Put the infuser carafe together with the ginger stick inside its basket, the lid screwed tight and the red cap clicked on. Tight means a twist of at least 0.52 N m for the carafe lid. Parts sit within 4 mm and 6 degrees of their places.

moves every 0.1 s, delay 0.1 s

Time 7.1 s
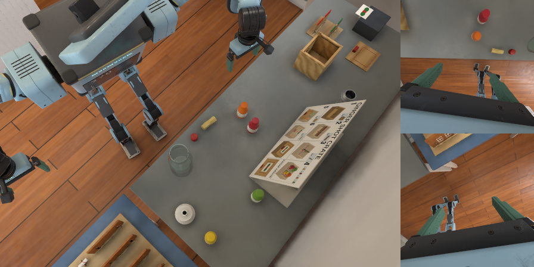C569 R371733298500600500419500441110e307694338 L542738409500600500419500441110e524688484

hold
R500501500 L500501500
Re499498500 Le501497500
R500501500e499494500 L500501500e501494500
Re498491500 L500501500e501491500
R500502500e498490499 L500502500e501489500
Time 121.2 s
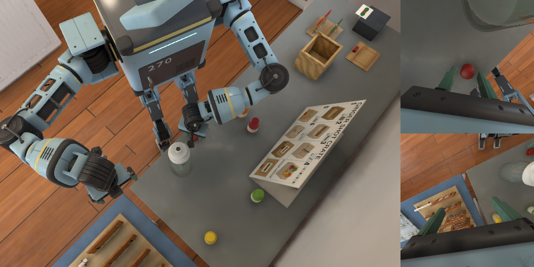C569 R439737291500600500580500560108e373705323 L497804360501600500406501533049e567731386

L500506500
L500503500
L500501500
L500500500500499500460
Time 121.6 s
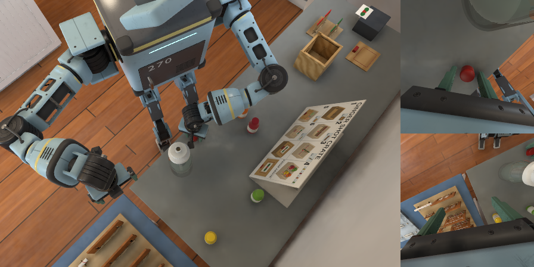C569 R439737291500600500580500560108e373705323 L496806360501600500406501533049e566732386

L500500500500499500460
L500500500500500500460
L500500500500500500469
hold
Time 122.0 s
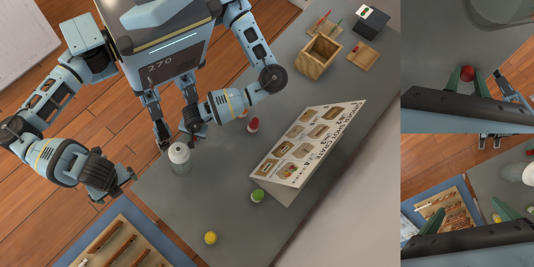C569 R439737291500600500580500560108e373705323 L496806360501600500405501532031e566733386

hold
L500499500
L500497500
L500494499
L500492500
L500490500
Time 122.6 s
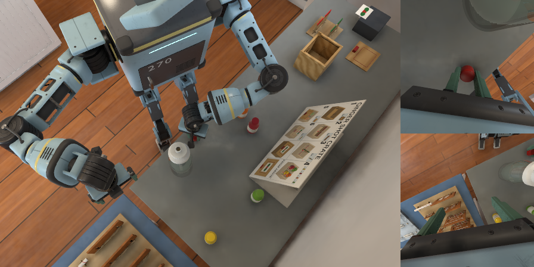C569 R439737291500600500580500560108e373705323 L496804360501600500405501532031e567732386

L500487500
L500482500
L500477500
L500473500
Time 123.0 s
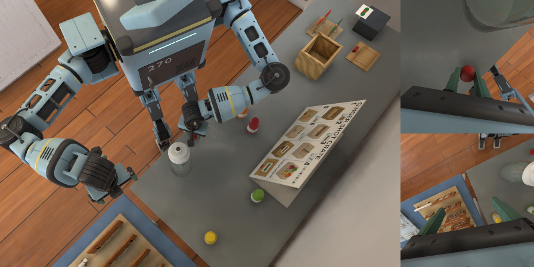C569 R439737291500600500580500560108e373705323 L496799360501600500405501532031e568729386

L500471499e503481497
L499471500500501500500
L499470500
L500471500
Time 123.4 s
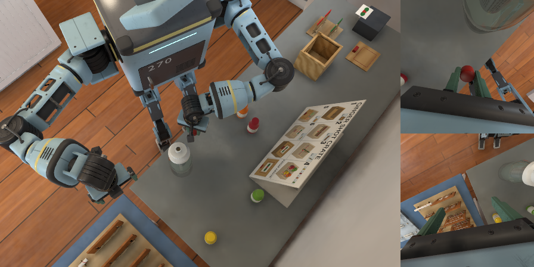C569 R439737291500600500580500560108e373705323 L496786359501600500405501532031e569722384

L500470499
L499471499
L499471497
L498472495500500501500
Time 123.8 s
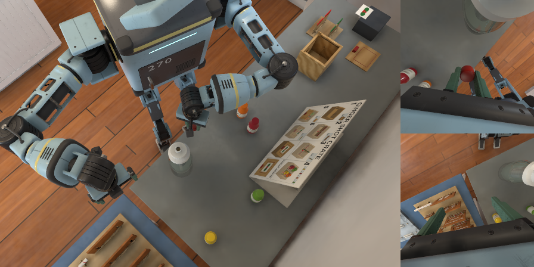C569 R439737291500600500580500560108e373705323 L496773359501600500405501533031e569715384

L497472494
L496473492e494482496
L496473490
L495474488
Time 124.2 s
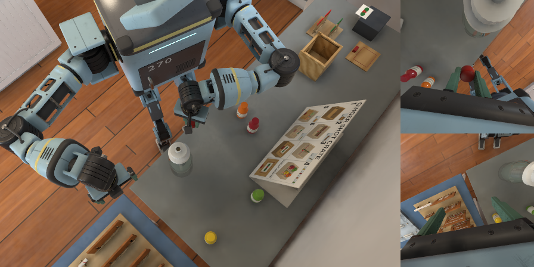C569 R439737291500600500580500560108e373705323 L495761357500600500405500533031e568708383

L494475487
L494476484
L493479481
L492484478
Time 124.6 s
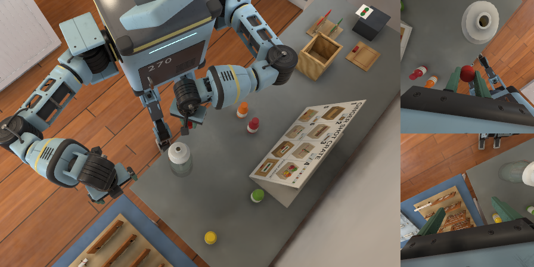C569 R439737291500600500580500560108e373705323 L493750351500600500405500533031e564702381

L490488476
L490493474
L489498473
L490501474
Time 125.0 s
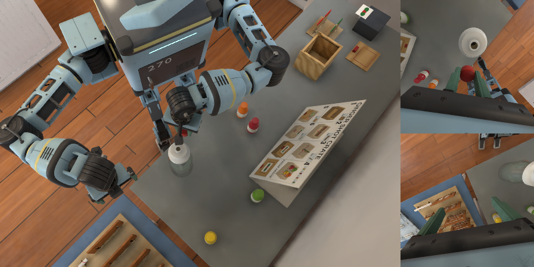C569 R439737291500600500580500560108e373705323 L488744340500600500405500533031e556699377

L491501476
L492500481
L494500487
L497500494
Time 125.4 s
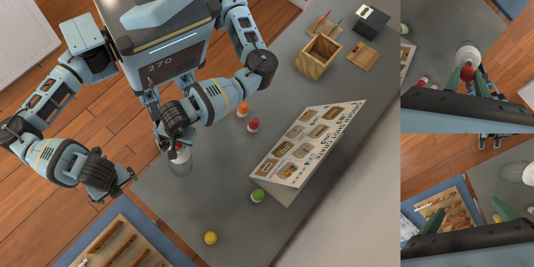C569 R439737291500600500580500560108e373705323 L484744330500600500405500533031e547699374

hold
L500500500
hold
hold
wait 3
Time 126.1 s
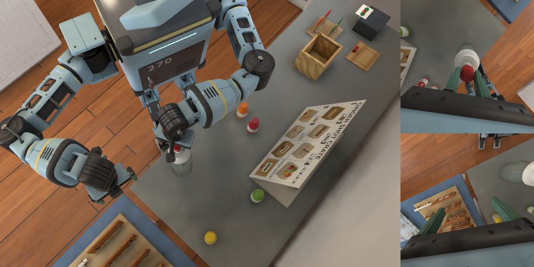C569 R439737291500600500580500560108e373705323 L484744329500600500405500533031e546699374

hold
L500502499
L500505499
L500506499
L500506499
L500506499
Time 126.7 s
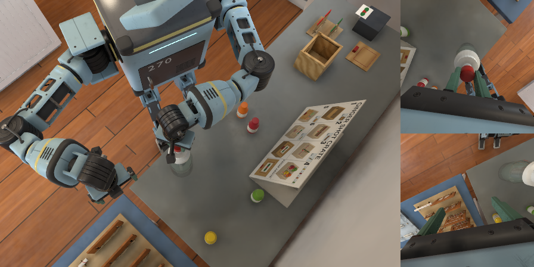C569 R439737291500600500580500560108e373705323 L484746328500600500405500533031e546700374

L500505500
hold
hold
hold
